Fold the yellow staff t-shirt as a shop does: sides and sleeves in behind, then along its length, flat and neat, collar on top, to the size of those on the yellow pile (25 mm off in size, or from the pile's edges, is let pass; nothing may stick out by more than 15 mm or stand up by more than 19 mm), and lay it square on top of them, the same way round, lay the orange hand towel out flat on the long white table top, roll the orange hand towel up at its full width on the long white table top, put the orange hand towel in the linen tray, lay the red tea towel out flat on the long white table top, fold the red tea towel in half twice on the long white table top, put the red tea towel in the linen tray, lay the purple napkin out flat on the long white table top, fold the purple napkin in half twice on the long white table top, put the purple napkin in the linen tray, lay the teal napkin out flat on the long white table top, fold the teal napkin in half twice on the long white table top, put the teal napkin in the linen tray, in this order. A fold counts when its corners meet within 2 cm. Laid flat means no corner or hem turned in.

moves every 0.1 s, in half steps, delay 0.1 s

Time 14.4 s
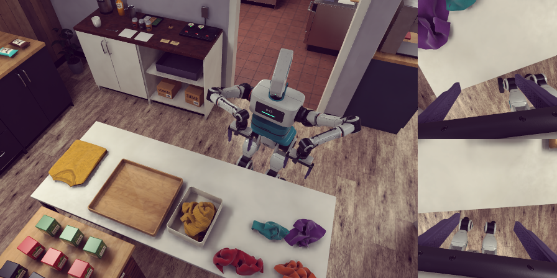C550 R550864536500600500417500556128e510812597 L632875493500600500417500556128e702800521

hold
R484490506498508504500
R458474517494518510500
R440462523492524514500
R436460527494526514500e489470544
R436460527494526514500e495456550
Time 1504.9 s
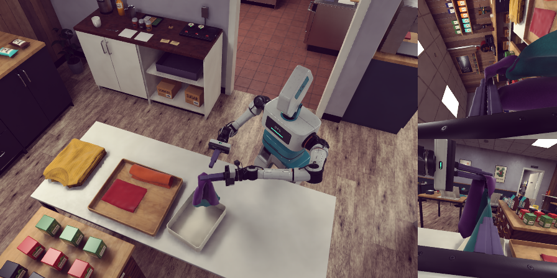C550 R504846481463507407407499537000e541895595 L492820445401503489503600500003e631805444

hold
hold
hold
hold
hold
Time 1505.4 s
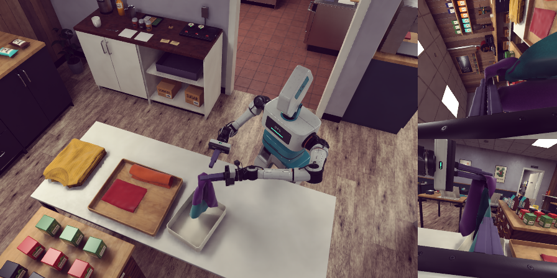C550 R504846481463507407407499537000e541895595 L492820445401503489503600500003e631805444

hold
hold
hold
hold
hold
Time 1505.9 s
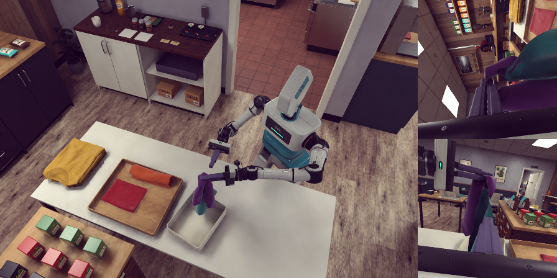C550 R504846481463507407407499537000e541895595 L492820445401503489503600500003e631805444

hold
hold
hold
hold
hold
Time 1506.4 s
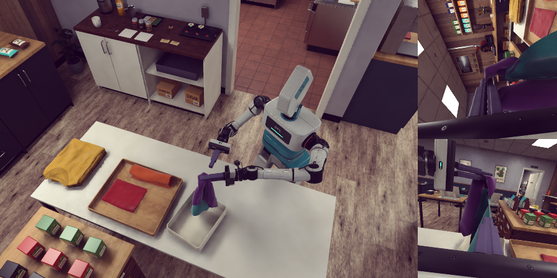C550 R504846481463507407407499537000e541895595 L492820445401503489503600500003e631805444

hold
hold
hold
hold
hold
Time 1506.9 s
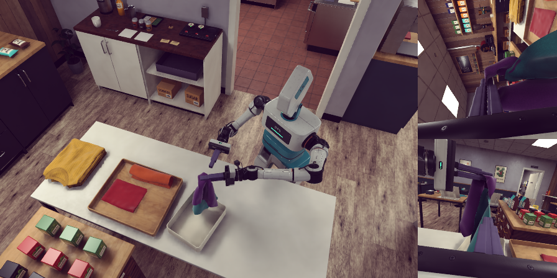C550 R504846481463507407407499537000e541895595 L492820445401503489503600500003e631805444

hold
hold
hold
hold
hold
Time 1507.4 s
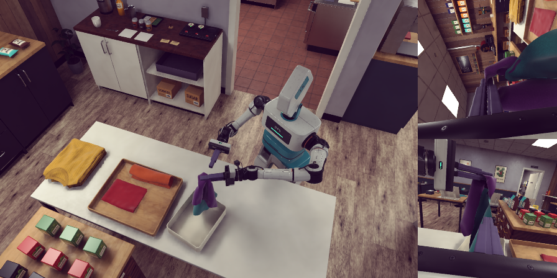C550 R504846481463507407407499537000e541895595 L492820445401503489503600500003e631805444

hold
hold
hold
hold
hold
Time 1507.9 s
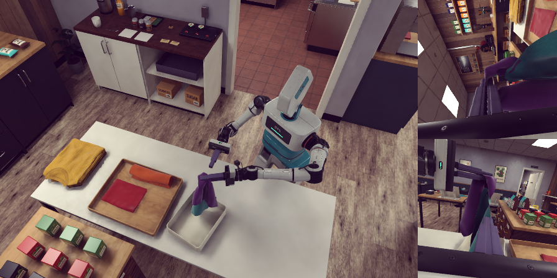C550 R504846481463507407407499537000e541895595 L492820445401503489503600500003e631805444

hold
hold
hold
hold
hold
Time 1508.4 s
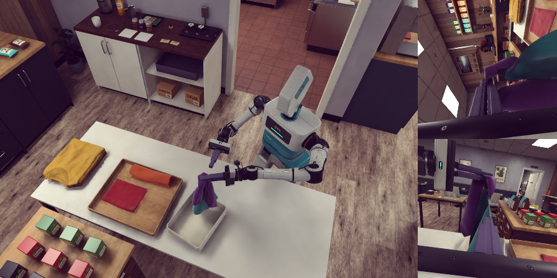C550 R504846481463507407407499537000e541895595 L492820445401503489503600500003e631805444

hold
hold
hold
hold
R496492494502498500514
R492482488504496498528
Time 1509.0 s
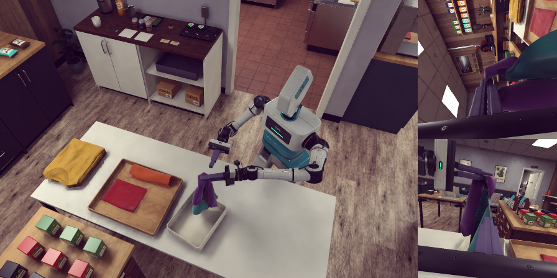C550 R503846481463507407407499537000e541894595 L492820445401503489503600500003e631805444

R490478486506494498500
R490478486506494498537
R490476488504494498500
R490476488504494498513
R488478488506494498500
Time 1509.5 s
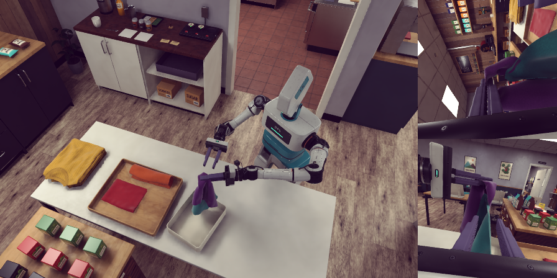C550 R501839477469512406405500531056e533886591 L492820445401503489503600500003e631805444

R490478488506496500514
R490478488506496500500
R492480488504494498500
R494488492
R498496498
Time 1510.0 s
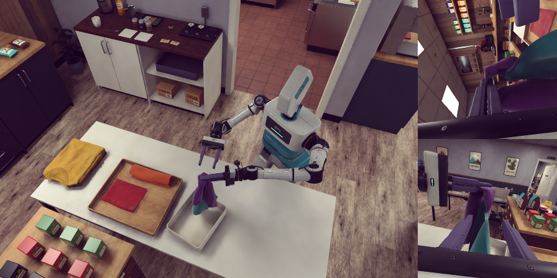C550 R498834474473517405404500527070e529879587 L492820445401503489503600500003e631805444

hold
hold
R496500488498492500493
R492500478494486500487
R490500476492484502500
R490500476492484502493
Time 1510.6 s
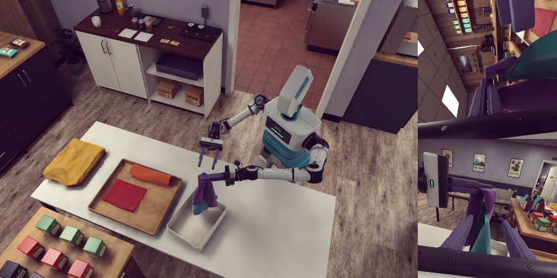C550 R497834471480514403402500520057e528878586 L492821445401503489503600500003e631805444

R490500478494484500500
R490500478494484500493
R492500478492484500500
R492500478492484500493
R490500476492484502500
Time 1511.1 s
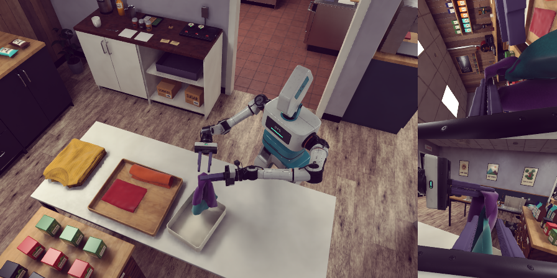C550 R494835465495507400400500505036e527875583 L492820445401503489503600500003e631805444

R490498478492486502500
R494500488496492500500
hold
hold
R500502500
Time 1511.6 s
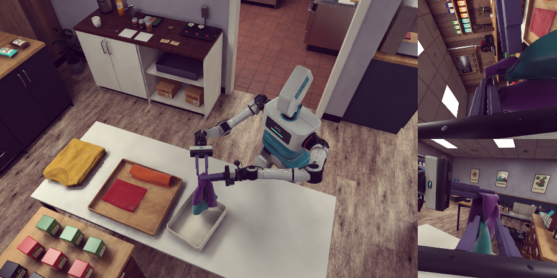C550 R493834461504503400400499496036e527873579 L492820445401503489503600500003e631805444

hold
hold
R502500486500500500503
R504500472500500500497
R503500466
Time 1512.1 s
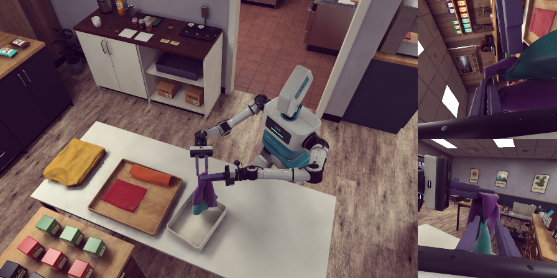C550 R493834459504503400400500496036e528872577 L492820445401503489503600500003e631805444

R503500466500500500496
R501498468500500500506
R503500470500500500490
R504500482500502500468
R504500494
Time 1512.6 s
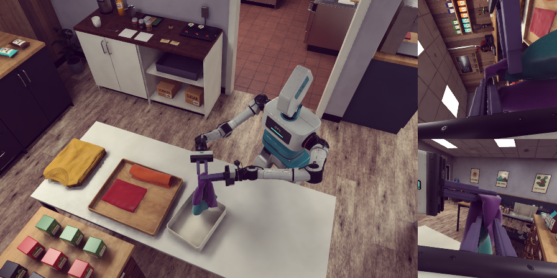C550 R494834450504503400400500496017e529869571 L492820445401503489503600500003e631805444

R502500500500500500500
hold
hold
hold
hold
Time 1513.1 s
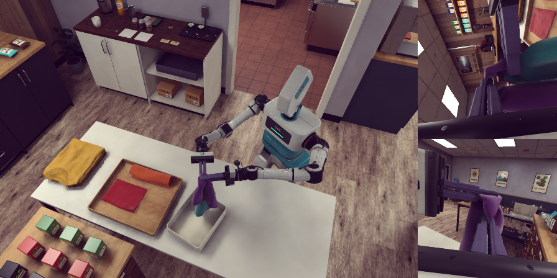C550 R494834450504503400400500496004e529869571 L492820445401503489503600500003e631805444

hold
hold
hold
hold
hold
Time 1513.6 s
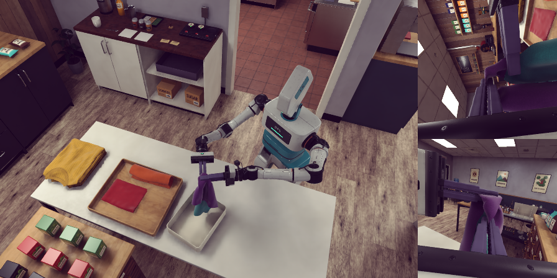C550 R494834450504503400400500496004e529869571 L492820445401503489503600500003e631805444

hold
hold
hold
hold
hold
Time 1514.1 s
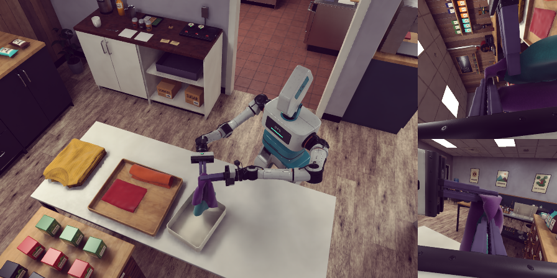C550 R494834450504503400400500496004e529869571 L492820445401503489503600500003e631805444

hold
hold
hold
hold
hold
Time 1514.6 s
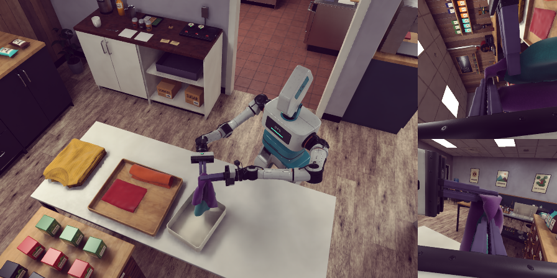C550 R494834450504503400400500496004e529869571 L492820445401503489503600500003e631805444

hold
hold
hold
hold
hold
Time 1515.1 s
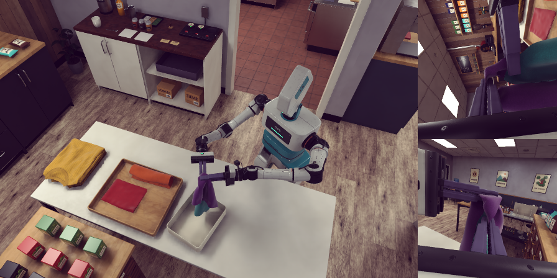C550 R494834450504503400400500496004e529869571 L492820445401503489503600500003e631805444

hold
hold
hold
hold
hold
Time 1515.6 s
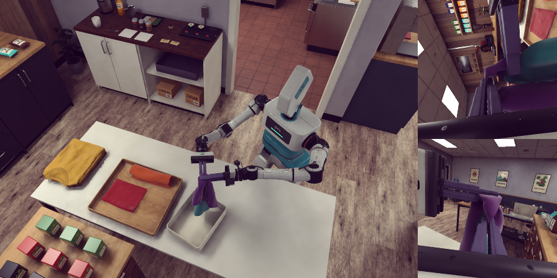C550 R494834450504503400400500496004e529869571 L492820445401503489503600500003e631805444

hold
hold
hold
hold
hold
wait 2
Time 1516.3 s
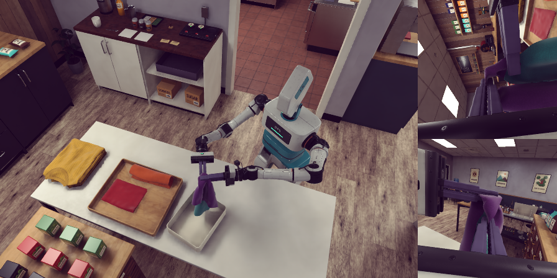C550 R494834450504503400400500496004e529869571 L492820445401503489503600500003e631805444

hold
hold
R500500500500500500515
R500500500500500500505
hold
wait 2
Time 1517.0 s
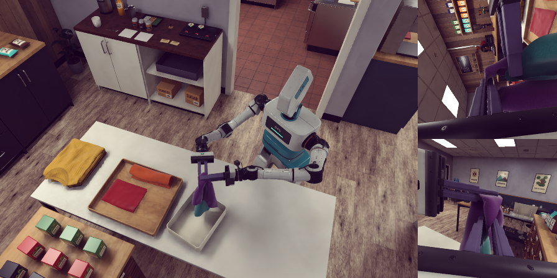C550 R494834450504503400400500496019e529869571 L492820445401503489503600500003e631805444

hold
R500500500500500500508
hold
hold
hold
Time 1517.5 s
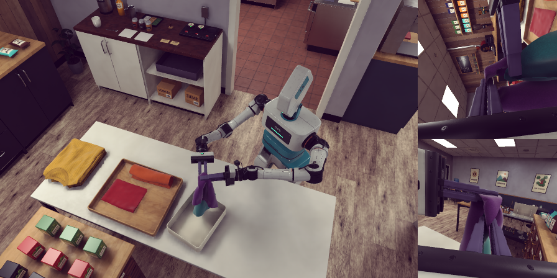C550 R494834450504503400400500496017e529869571 L492820445401503489503600500003e631805444

R500500500500500500509
hold
R500500504500500500507
R500504520
R499508538500500500507
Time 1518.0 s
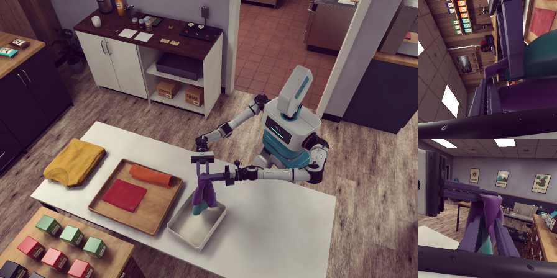C550 R494835452504503400400500496033e529870573 L492820445401503489503600500003e631805444

R497510546
R497512546500500500503e493522542
R501524542498502500500e501532544
R505540540494504500504
R505550540492504500500
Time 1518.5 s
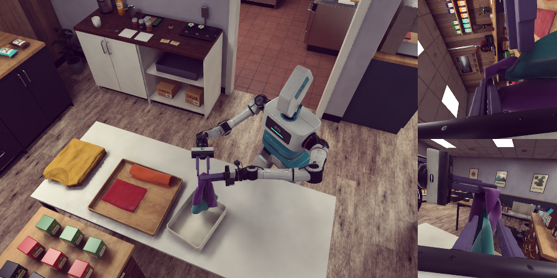C550 R494841464502501400400500498047e530879584 L492820445401503489503600500003e631805444

R503550542494506500503
R505548540494506500500
R507546536494504500500 L500500500
R504530522496502500500
R500510508
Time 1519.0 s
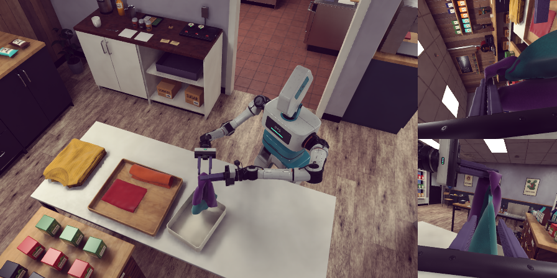C550 R495853474497496400400499503050e537891594 L492820445401503489503600500003e631805444

hold
hold
hold
R494506492498498500492
R490510486496496500484
R488512482496496500500
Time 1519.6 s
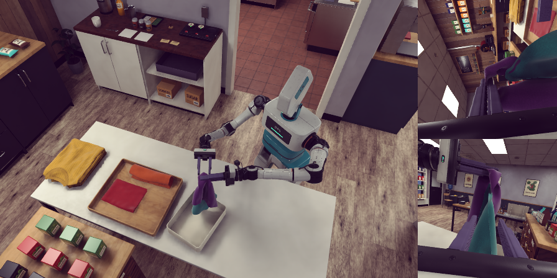C550 R494854472499495400400499501047e537891592 L492820445401503489503600500003e631805444

R488512482496496500500
R492508478
R498502472
R499500468
R501500468
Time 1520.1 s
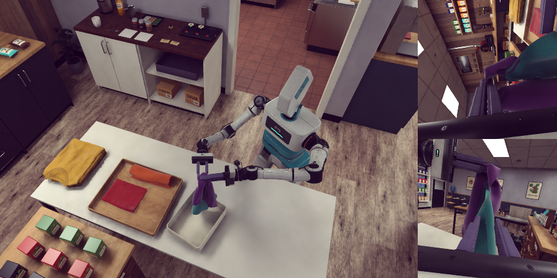C550 R492856465501493400400499499034e537889586 L492820445401503489503600500003e631805444

R499500470500500500503
R500502472500500500503
R500502482500500500503
R500500494500502500503
R498500502500502500495
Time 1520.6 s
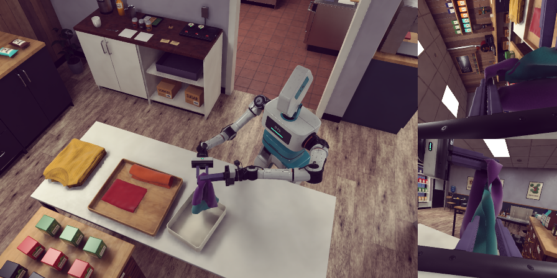C550 R492856460500493400400499500037e537887581 L492821445401503489503600500003e631805444

hold
R500500500
hold
hold
hold
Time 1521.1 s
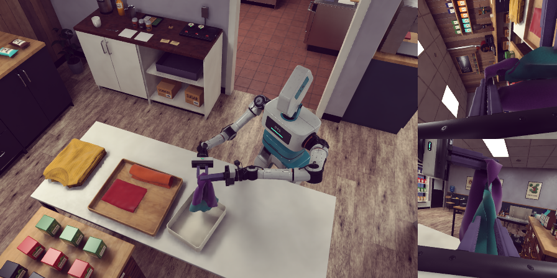C550 R492856460500493400400499500032e537887581 L492820445401503489503600500003e631805444

hold
hold
hold
hold
hold
